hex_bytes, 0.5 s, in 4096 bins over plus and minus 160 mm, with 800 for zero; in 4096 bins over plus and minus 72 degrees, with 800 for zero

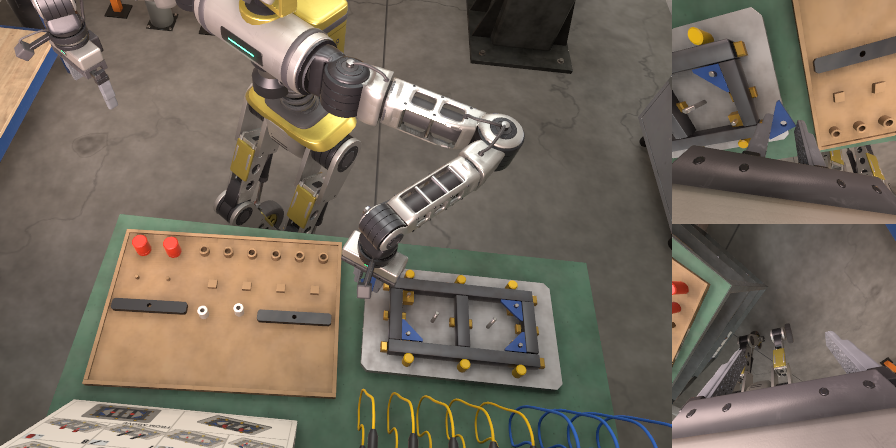R -461 806 804, 0 100 0, -75 0 66, 110. L 116 932 435, 0 100 0, -87 0 50, 32. Base. Camera 1032, 5 85 52, 100 -6 0

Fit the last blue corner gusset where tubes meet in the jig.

8008008008008008000006064788AA7FF8009FDFFF800800800
